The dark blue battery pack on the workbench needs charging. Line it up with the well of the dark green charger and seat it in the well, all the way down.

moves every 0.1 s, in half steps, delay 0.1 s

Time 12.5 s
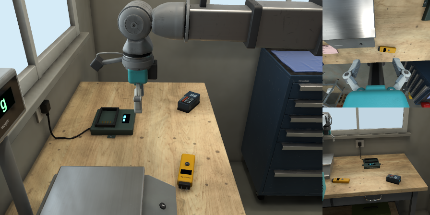C531 R491581398500600500500500600070e516532396

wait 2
R501500504
R499500513500498500500
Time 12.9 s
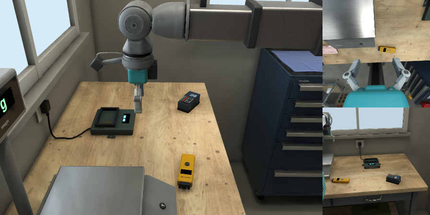C531 R491581398500600500500500600070e516532396

R499500523500494500500
R500500530500492500500
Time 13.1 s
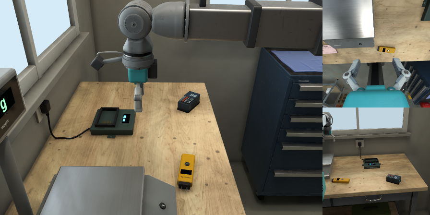C531 R491581400500600500499500600070e516532397

R501500539500492500500
R500500547500490500500
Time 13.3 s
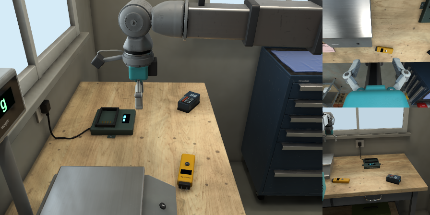C531 R491581403500600500496500600070e516532400

R502500556500488500500
R503500562500486500500
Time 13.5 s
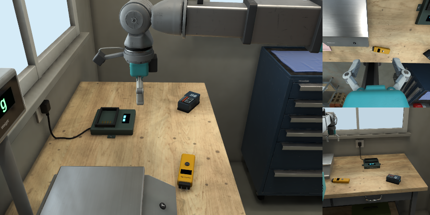C531 R491581409500600500492500600070e516532404

R507500570500486500500
R509500576500484500500
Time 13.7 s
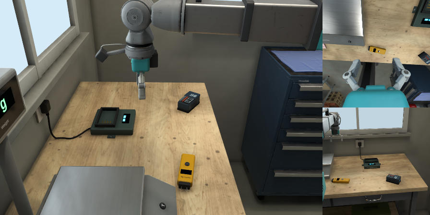C531 R491581416500600500487500599070e516532410

R509500583500482500500
R512500588503482500500
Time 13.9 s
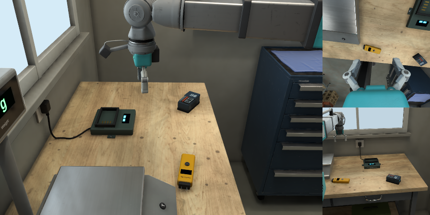C531 R492581424500600499481501598070e516532417

R516500593503480500500
R521500596500480500500
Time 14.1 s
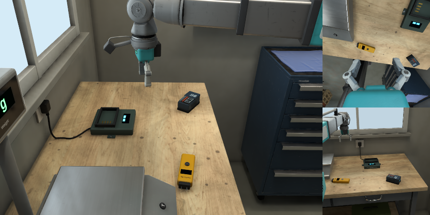C531 R494581436500600500472500596070e518532429

R524500599500478500500
R528500601500478500500
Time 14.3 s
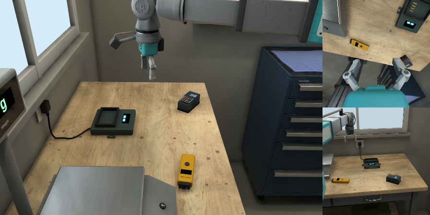C531 R495581444500600500467500594070e519532434

R532500601502478499500
R536500600502478499500
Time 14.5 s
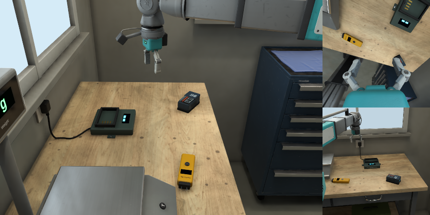C531 R498581455500600499459501591070e521532444

R540500602500478500500
R542500601501478502500
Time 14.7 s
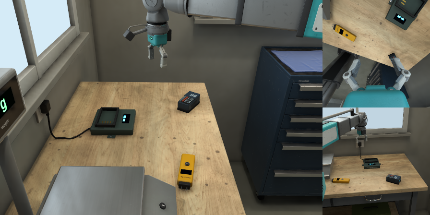C531 R502581466500600500451500587070e524532453

R545500598503478500500
R546500593502478499500
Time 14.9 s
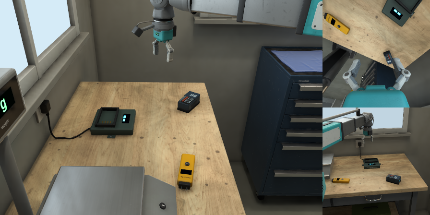C531 R508581480499600500442500582070e529532467

R548500589500478500500
R548500586500480500500
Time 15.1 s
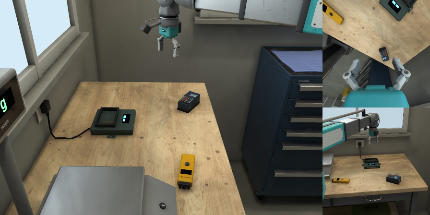C531 R512581488500600500437500578070e531532472

R549500580502482499500
R550500575502482499500
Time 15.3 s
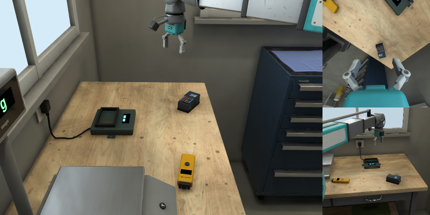C531 R518581499500600500430500572070e538532484

R547500567502484499500
R545500561500484500500
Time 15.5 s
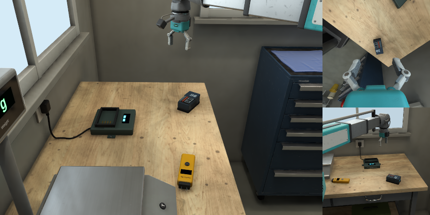C531 R523581507500600500426500567070e542532490

R543500555500486500500
R538500549502488499500
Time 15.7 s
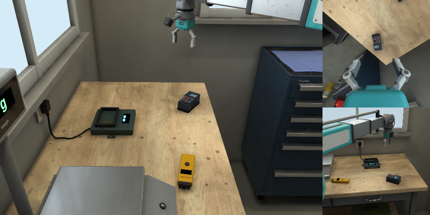C531 R527581511500600499423500564070e544532493

R535500544502490499500
R529500536500490500500
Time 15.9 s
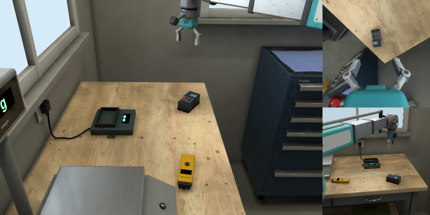C531 R531581517500600500420500560070e548532498

R525500527500492500500
R520500520500494500500
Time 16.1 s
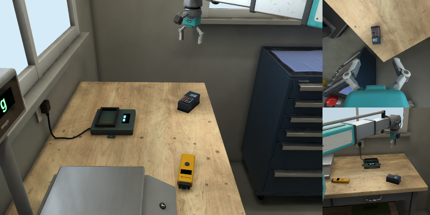C531 R534581520500600500418500557070e550532502

R512500513
R505500506
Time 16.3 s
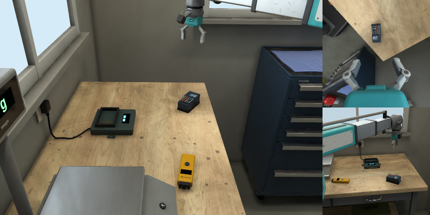C531 R536581522500600500417500556070e552532504

R501500502
hold
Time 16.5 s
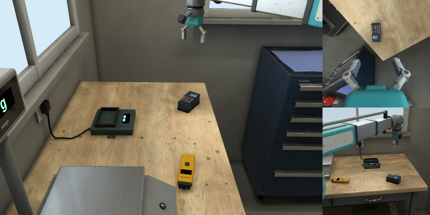C531 R536581523500600500417500556070e553532505

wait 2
R500508500e500508497
R500518500e500518497
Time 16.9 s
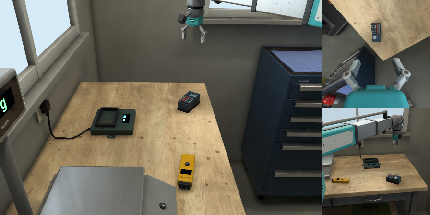C531 R536582523500600500417500556070e553533505

R500528500e500528497
R500536500e500536497
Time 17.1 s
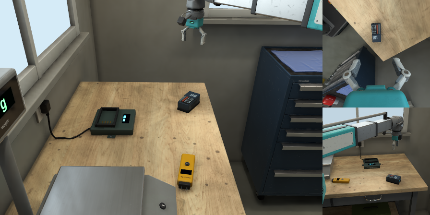C531 R536584523500600500417500556070e553534505

R500546500e502542499
R500554500e502544499
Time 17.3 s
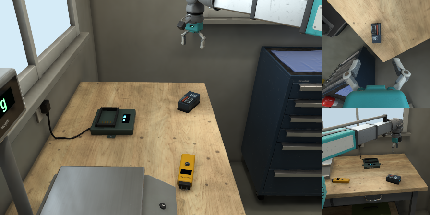C531 R536588523500600500417500556070e553538505

R500558500e502546499
R500558500e500544497
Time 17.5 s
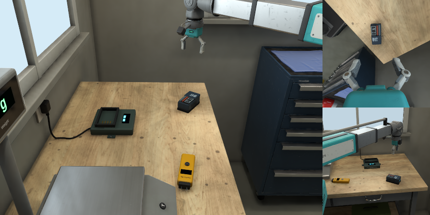C531 R536593523500600500417500556070e553543505

R500558500e500544497
R500558500e500544497
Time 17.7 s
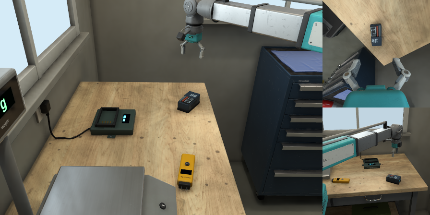C531 R536598523500600500417500556070e553548505

R500558500e502544499
R500556500e502544499
